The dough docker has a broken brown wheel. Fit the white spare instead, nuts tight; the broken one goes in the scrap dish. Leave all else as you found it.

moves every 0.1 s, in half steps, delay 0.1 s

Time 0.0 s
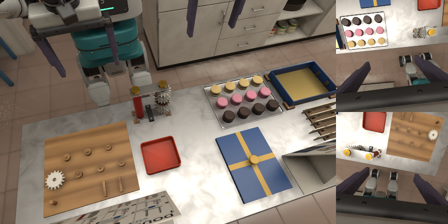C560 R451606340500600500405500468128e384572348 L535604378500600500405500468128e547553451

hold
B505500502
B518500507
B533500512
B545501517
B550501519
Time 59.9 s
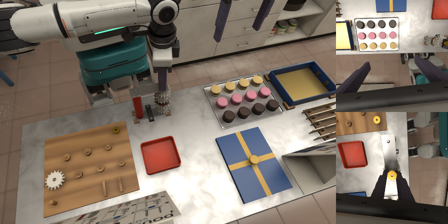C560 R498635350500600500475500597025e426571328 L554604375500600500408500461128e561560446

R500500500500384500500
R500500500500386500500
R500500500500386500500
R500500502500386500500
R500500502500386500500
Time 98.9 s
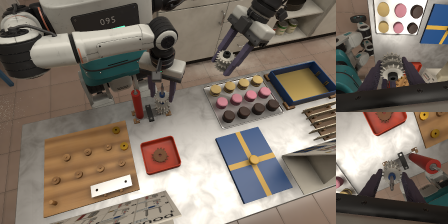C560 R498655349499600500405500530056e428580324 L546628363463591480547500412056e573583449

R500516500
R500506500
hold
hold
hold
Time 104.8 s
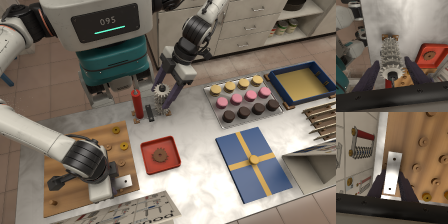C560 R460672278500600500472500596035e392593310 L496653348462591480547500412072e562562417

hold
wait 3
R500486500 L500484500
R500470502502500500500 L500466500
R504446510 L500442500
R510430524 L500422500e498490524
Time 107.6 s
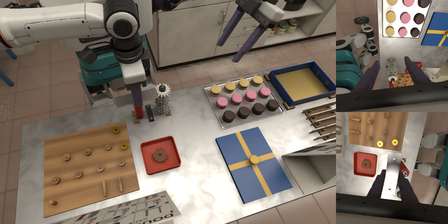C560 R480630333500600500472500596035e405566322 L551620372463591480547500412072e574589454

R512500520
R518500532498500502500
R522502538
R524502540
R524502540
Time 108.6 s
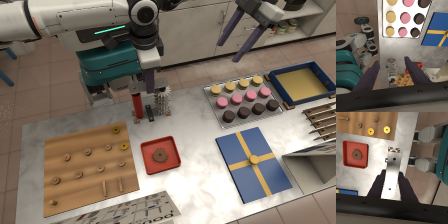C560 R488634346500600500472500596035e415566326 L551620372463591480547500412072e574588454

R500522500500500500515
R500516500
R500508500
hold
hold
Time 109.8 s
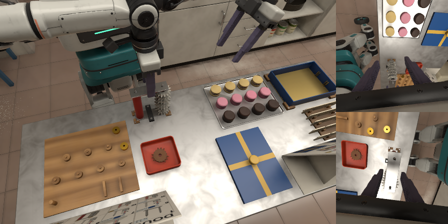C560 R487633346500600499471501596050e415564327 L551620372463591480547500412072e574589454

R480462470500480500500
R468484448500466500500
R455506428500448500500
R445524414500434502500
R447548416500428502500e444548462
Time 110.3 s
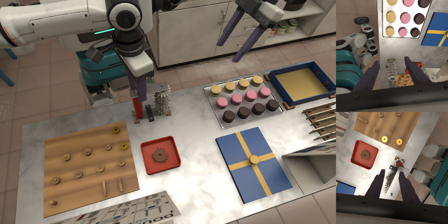C560 R478630330500600500437500577040e403570320 L551620372463591480547500412072e574589454

R455572426500426500500e450554466
R462590442498428500500
R470600454498430500500
R476596460498436502500
R478584466500446502500
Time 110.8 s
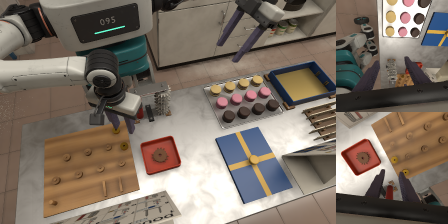C560 R468654314500600500402500521040e393586312 L551620372463591480547500412072e574589454

R484560476500462500500
R490536486498476500500
R496516494498488500500
hold
hold
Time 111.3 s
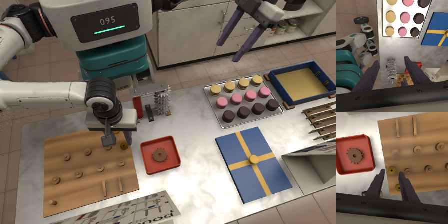C560 R465663311500600499400500500040e390592310 L551620372463591480547500412072e574589454

R500508500502502500500
R500520502
R500534502502504500500
R500542500
R500536498
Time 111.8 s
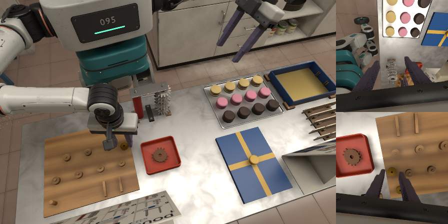C560 R465670311500600501400500503040e390596310 L551620372463591480547500412072e574589454

R500526500
hold
hold
R500500500
R500500500500500500477e502490502
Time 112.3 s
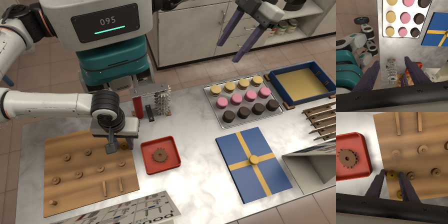C560 R465673311500600501400500503040e391597309 L551620372463591480547500412072e574589454

Re502490502
R500500500
hold
hold
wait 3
R500488500498500502500
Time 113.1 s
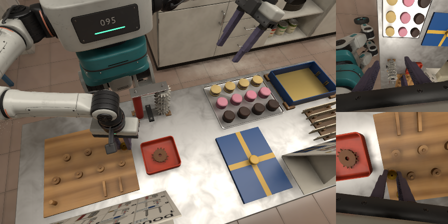C560 R465673311500600501400500503026e391596310 L551620372463591480547500412072e574589454

R500470500
R504444504498494500500
R510424510500486500500
R524410524500464500500
R540406538500440500500
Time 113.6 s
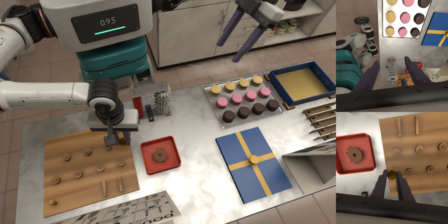C560 R467660312500600499400500494026e393589311 L551620372463591480547500412072e574589454

R548406544500428502500
R550408548500424502500
R554414554500422500500
R560424560500420500500e568466526
R570450569500418500500e578474531
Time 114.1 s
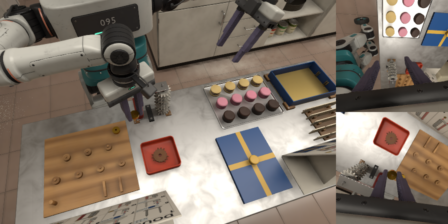C560 R481635326500600499428499431026e410579317 L551620372463591480547500412072e574588454

R577474575500420500500
R573492573500428500500
R564500564500440498500
R546504546500458498500
R528502526500474498500
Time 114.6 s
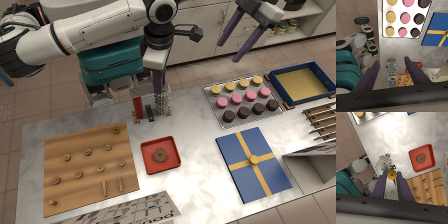C560 R499629345499600499486499401026e430578326 L551620372463591480547500412072e574588454

R514500512502488498500
hold
hold
hold
R492502504
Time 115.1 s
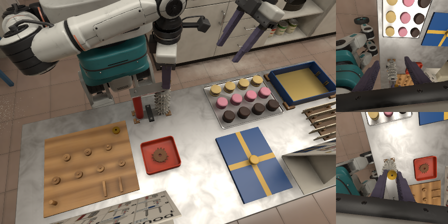C560 R502630347500600500494500400026e431579327 L551620372463591480547500412072e574588454

R484504508
R484508510
R486512510
R492516506500500502500
R498516500
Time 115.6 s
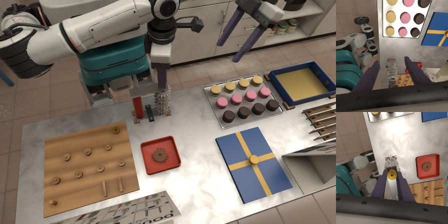C560 R498632350500600500494500400026e429580325 L551620372463591480547500412072e574588454

R500516500
R500514500
R500508500
hold
hold
R500506498500548500500
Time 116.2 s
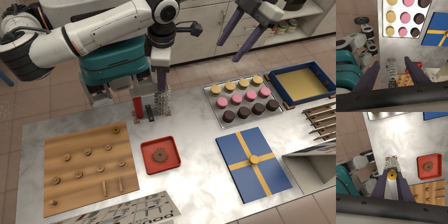C560 R498634350500600500494500400026e429581324 L551620372463591480547500412072e574588454

R500506498500596500500e494480506
R500504498500614500500
R500504498500614500490
R500506498500614500500
R500506498500616500500
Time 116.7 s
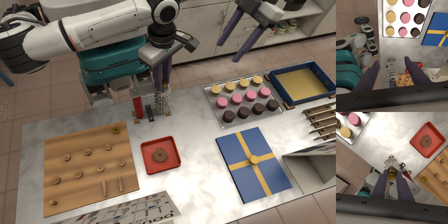C560 R498635350500600500419500441025e427575326 L551620372463591480547500412072e574589454

R500506498500616500500e494472512
R500506498500616500500
R498506498500614500500
R498506498500614500500
R498506498500616500500e496470518
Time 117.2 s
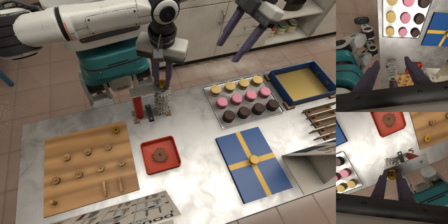C560 R498635350500600500410500544025e426568330 L551620372463591480547500412072e574588454

R498506498500616500500
R498506498500614500500
R498506500500614502500
R498506500500616502500e498468528
R498506500500616500500
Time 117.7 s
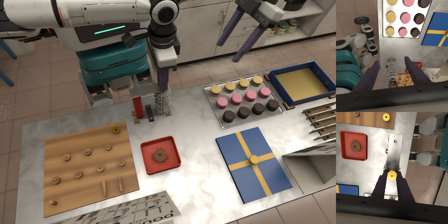C560 R498635350500600500497500600025e425560336 L551620372463591480547500412072e574589454

R498506500500614500500
R498506500500614500500
R498506500500616500500e502468538
R498506500500616500500
R498506500500614500500
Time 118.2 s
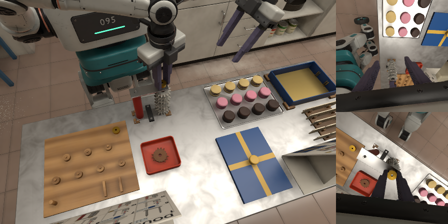C560 R498635350501600500587499549025e425552345 L551620372463591480547500412072e574588454

R500506500500614500500
R500506500500616500500
R500506500500616500500e506488526
R500506500500614500500e504494512
R500506500500606500514
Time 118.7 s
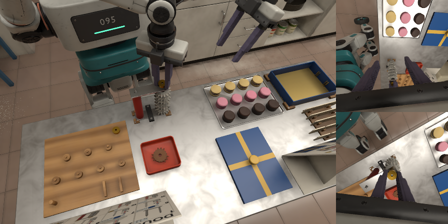C560 R498635350500600500584500446025e426547353 L551620372463591480547500412072e574588454

R500506500500568500510
hold
hold
hold
R500500500
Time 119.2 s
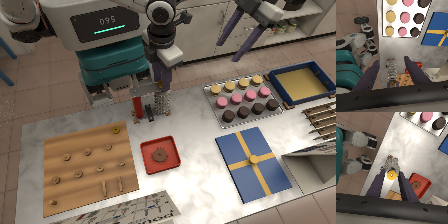C560 R498636349500600500556500417035e427546356 L551620372463591480547500412072e574588454

R500500500500492500500
R500500500500452500500
R500500500500410500500
R500500500500390500500
R500500500500386500500
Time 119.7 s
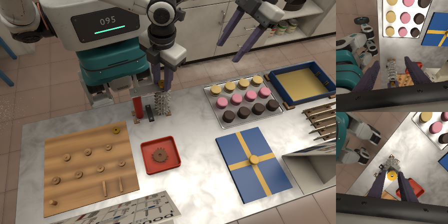C560 R498636350500600500587500451035e425549348 L551620372463591480547500412072e574588454

R500498500500386500500
R500500500500386500500
R500500500500386500500
R500500500500386500500
R500500500500386500500e500528474
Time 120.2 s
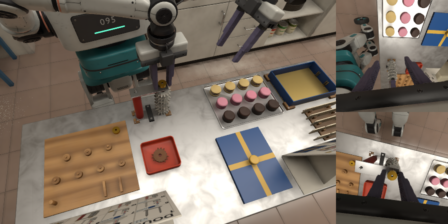C560 R498635350500600500584500555035e425558337 L551620372463591480547500412072e574588454

R500500500500386500500
R500500500500386500500
R500500500500386500500
R500500500500386500500
R500500500500386500500e506526484
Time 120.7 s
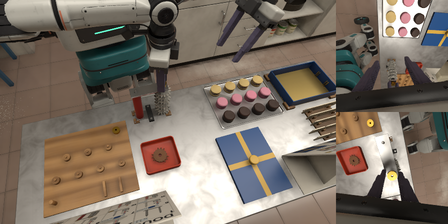C560 R498635350500600500490500599035e425566331 L551620372463591480547500412072e574589454

R500500500500386500500
R500500500500386500500
R500502500500386502500
R500502502500386502500
R500500502500386500500e506520492
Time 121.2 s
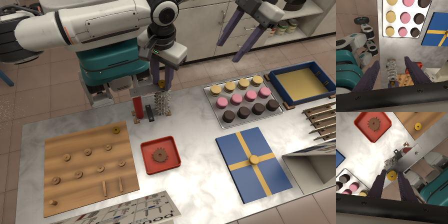C560 R498635349500600500407500537035e427574327 L551620372463591480547500412072e574589454

R500500500500386500500
R500500500500386500500
R500500500500384500500
R500500500500384500500
R500500500498394500483
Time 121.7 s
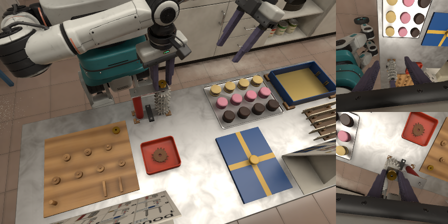C560 R498635349500600500424500434035e429581324 L551620372463591480547500412072e574589454

R500500500498434500500
hold
hold
hold
hold
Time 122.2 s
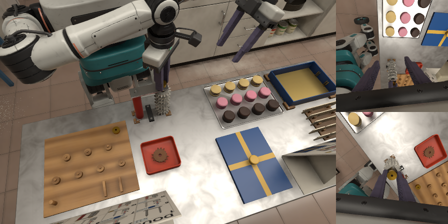C560 R498635350500600499456500410027e429582324 L551620372463591480547500412072e574589454

hold
hold
R500500500502548500500e494486502
R500500500502596500500
R500500500502612500500
R500500500502614500500
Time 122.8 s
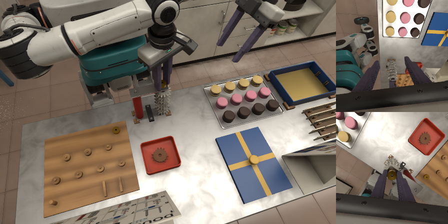C560 R498635350500600500414500448027e428579325 L551620372463591480547500412072e574588454

R500500500500616500500
R500500500500614500500e492472510
R500500498500614498500
R500500498500614500500
R500500500500614500500
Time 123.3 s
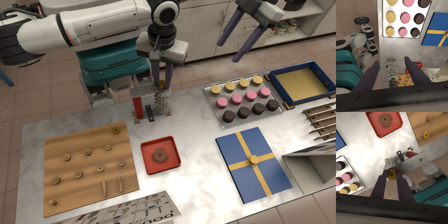C560 R498635350500600501415500552027e427572327 L551620372463591480547500412072e574588454

R498500500498614500500
R498500500500614500500e494468518
R498500500500614500500
R498500500500616500500
R498500500500614500500
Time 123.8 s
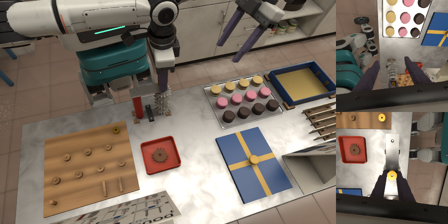C560 R498635349501600500507500600027e425564332 L551620372463591480547500412072e574589454

R498500500500614500500
R498500500500614500500e500464532
R498500500500614502500
R498500500500614502500
R498500500500614500500
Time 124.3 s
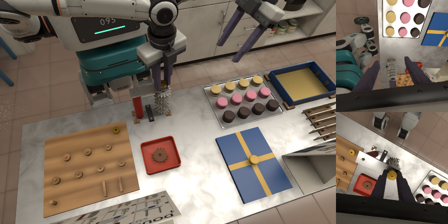C560 R498635349500600500592500540027e425556340 L551620372463591480547500412072e574588454

R498502500500614500500
R498502500500614502500
R498502500500614502500
R500502500500614500500e508472550
R500502500500606502514
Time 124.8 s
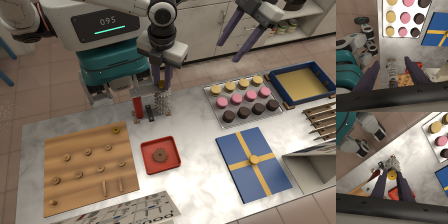C560 R498635349500600500578500437027e426548351 L551620372463591480547500412072e574588454

R500500500500566502508
R500500500500524500500
hold
R500500500500490500500
R500500500500450500500
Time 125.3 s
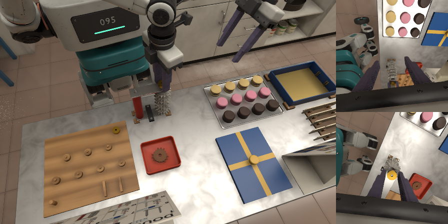C560 R498635349500600500558500418035e426547354 L551620372463591480547500412072e574588454

R500500500500408500500
R500500500500388500500
R500500500498386500500
R500500500498386500500
R500500500500386500500
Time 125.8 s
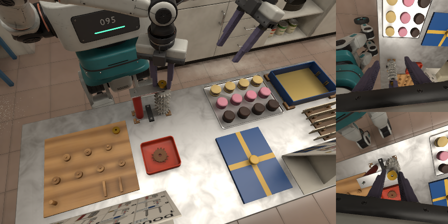C560 R498635350500600499600500504035e425553343 L551620372463591480547500412072e574589454

R500500500500386500500
R500500500500386500500e500526472
R500500500500386500500
R502500500500386500500
R500500500500386500500
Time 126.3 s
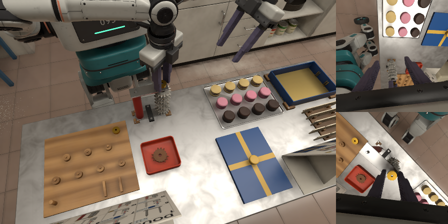C560 R498635350500600500542500591035e425561334 L551620372463591480547500412072e574589454

R500500500500386500500
R500500500500386500500
R500500500500386500500e504524484
R500500500500386500500
R500500500500386500500
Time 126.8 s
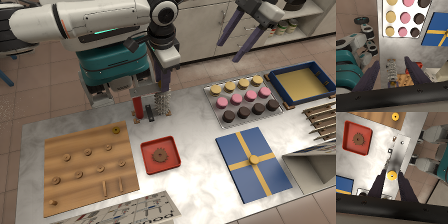C560 R498635349501600500439500579035e426569328 L551620372463591480547500412072e574588454

R500500500500386500500
R500500500500386500500
R500502502500386500500
R500500502500386500500e508520494
R500500500498386500500
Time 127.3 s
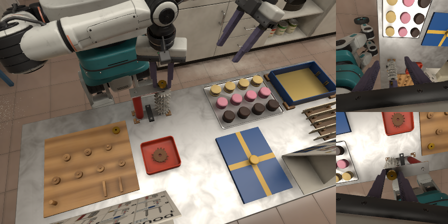C560 R498635350501600501401501483035e427577325 L551620372463591480547500412072e574588454

R500500500498386500500
R500500502500386502500
R500500500500394502483
R500500500500434500500
R500500500500476500500
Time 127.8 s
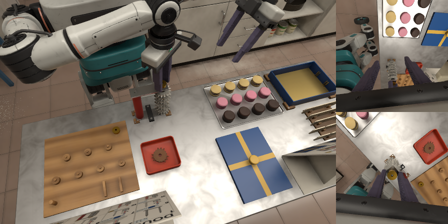C560 R498635350500600501455500411027e429582324 L551620372463591480547500412072e574588454

hold
hold
hold
R498500500498550500500
R498500498498598500500e492476506
R500500498498614500500
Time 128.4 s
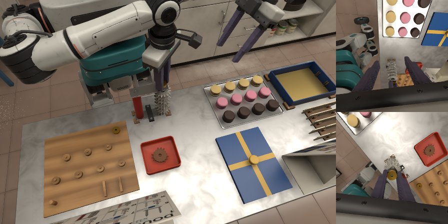C560 R498635350500600500435500424027e429580324 L551620372463591480547500412072e574589454

R500502498498614500500
R498500500500614500500
R498500500500614500500
R498502500500614500500e496472512
R500502500500616500500
